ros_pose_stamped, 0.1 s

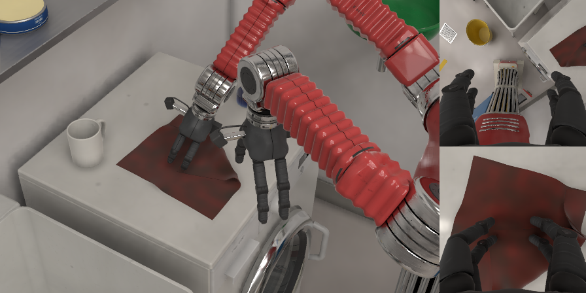R 528 -462 873, 29 -18 -94, -53 -85 0, 59, tips 19 -38 147, 18 38 147, -18 38 146, -18 -38 146. L 467 -60 1144, 0 0 -100, 0 -100 0, 126, tips 18 74 147, 18 -74 147, -18 -74 147, -18 74 147. Camera 745 720 1973, -19 -72 -67, -97 24 1
right_pose: {position: {x: 0.5279, y: -0.4621, z: 0.8731}, orientation: {x: 0.946, y: -0.272, z: 0.169, w: 0.049}}
right_gripper: {position: 0.0593}
right_thumb: {thumb_x: 0.0185, thumb_y: -0.0376, thumb_z: 0.1468}
right_index: {index_x: 0.0184, index_y: 0.0377, index_z: 0.1470}
right_middle: {middle_x: -0.0184, middle_y: 0.0379, middle_z: 0.1465}
right_ring: {ring_x: -0.0184, ring_y: -0.0377, ring_z: 0.1465}
left_pose: {position: {x: 0.4670, y: -0.0595, z: 1.1436}, orientation: {x: 1.000, y: 0.001, z: -0.001, w: 0.000}}
left_gripper: {position: 0.1261}
left_thumb: {thumb_x: 0.0184, thumb_y: 0.0740, thumb_z: 0.1466}
left_index: {index_x: 0.0184, index_y: -0.0741, index_z: 0.1465}
left_middle: {middle_x: -0.0184, middle_y: -0.0741, middle_z: 0.1465}
left_ring: {ring_x: -0.0184, ring_y: 0.0741, ring_z: 0.1465}

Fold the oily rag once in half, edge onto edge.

right_pose: {position: {x: 0.5279, y: -0.4622, z: 0.8730}, orientation: {x: 0.946, y: -0.272, z: 0.169, w: 0.048}}
right_gripper: {position: 0.0515}
right_thumb: {thumb_x: 0.0185, thumb_y: -0.0326, thumb_z: 0.1468}
right_index: {index_x: 0.0184, index_y: 0.0327, index_z: 0.1470}
right_middle: {middle_x: -0.0184, middle_y: 0.0329, middle_z: 0.1465}
right_ring: {ring_x: -0.0184, ring_y: -0.0327, ring_z: 0.1465}
left_pose: {position: {x: 0.4668, y: -0.0596, z: 1.1437}, orientation: {x: 1.000, y: 0.001, z: -0.001, w: 0.000}}
